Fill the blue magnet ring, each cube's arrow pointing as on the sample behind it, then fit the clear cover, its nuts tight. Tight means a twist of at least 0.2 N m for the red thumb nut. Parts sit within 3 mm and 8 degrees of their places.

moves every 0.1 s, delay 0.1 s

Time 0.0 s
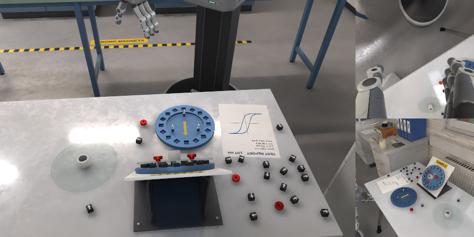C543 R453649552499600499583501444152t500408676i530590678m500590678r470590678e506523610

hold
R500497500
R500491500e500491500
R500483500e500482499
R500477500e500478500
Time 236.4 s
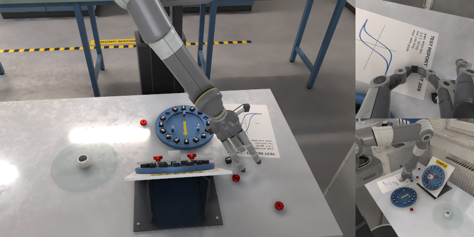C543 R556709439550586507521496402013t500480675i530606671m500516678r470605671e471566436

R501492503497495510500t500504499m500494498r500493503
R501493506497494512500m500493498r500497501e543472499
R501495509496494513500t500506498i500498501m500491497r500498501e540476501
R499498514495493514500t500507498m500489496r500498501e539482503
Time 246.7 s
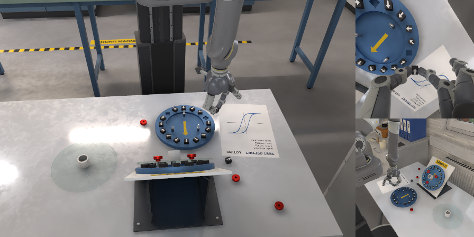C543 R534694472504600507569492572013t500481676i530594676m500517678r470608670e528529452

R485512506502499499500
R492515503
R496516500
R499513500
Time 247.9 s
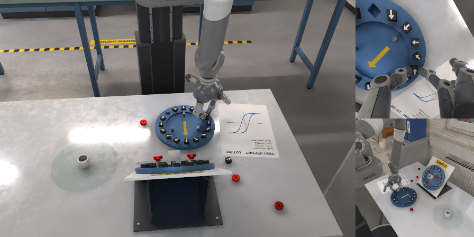C543 R527705475504599509568490573013t500481676i530594676m500517678r470608670e522541445

R499502499
R500502498
R501502497
R501502497499500500500
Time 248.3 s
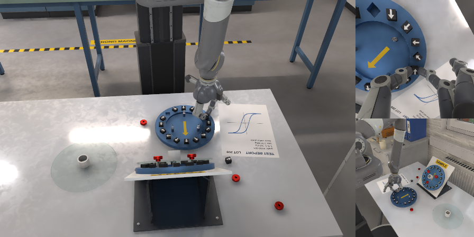C543 R526705475504600509568491573012t500482675i530594676m500518678r470608670e522542445

R500502499497500500500
R500502501496500500500
hold
hold
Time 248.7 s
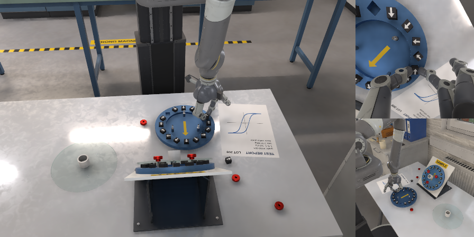C543 R527706474504600505568493573012t500482675i530594676m500518678r470608670e524542446

Rt500506498m500488495
Rt500502500m500496499
Rt500499500m500501500
Rt500497500m500502500
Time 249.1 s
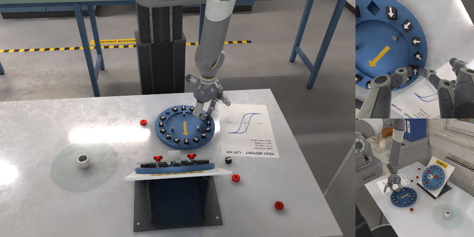C543 R527706474504600505568494573013t500482675i530594676m500518678r470608670e524542446

Rt500496500m500502499
Rt500494500m500503499
Rt500491501i500514493m500504499r500508494
Rt500490502i500520489m500503500r500507495
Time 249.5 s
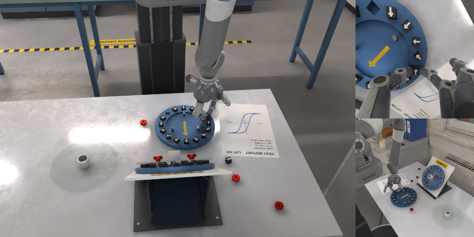C543 R527706474504600505568494573017t500481674i530594676m500522678r470608670e524542446

Rt500490502i500522487r500513490
Rt500491502i500516489r500510492
Rt500497501i500512491r500506495
R500500500t500501500r500506495
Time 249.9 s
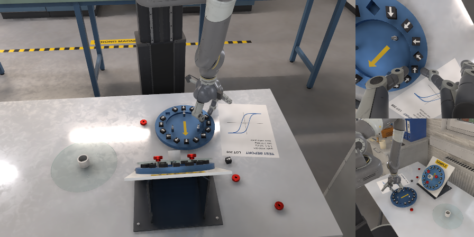C543 R527706474504600505568494573030t500472676i530617664m500524678r470618663e524543446

Rt500503500i500504496
Ri500502498r500504496
hold
R500499500
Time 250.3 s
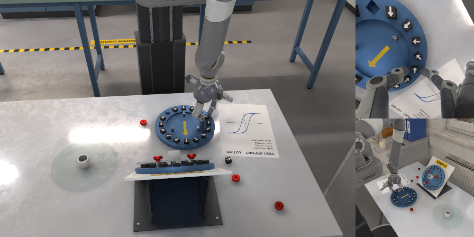C543 R527706474504600505568494573029t500473676i530623658m500524678r470624658e524543446

R500492500
R501483499
R503478494500502500500
R505477486500505500500
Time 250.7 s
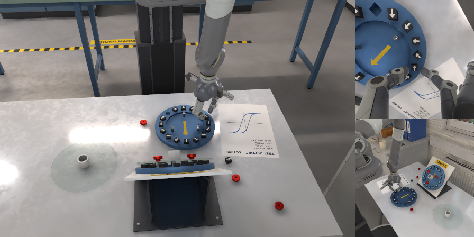C543 R527702474504600505568494573028t500473676i530624657m500524678r470624657e524539447

R507484475500507501500
R510493464499509501500
R512499459499511501500
R513501458499513501500
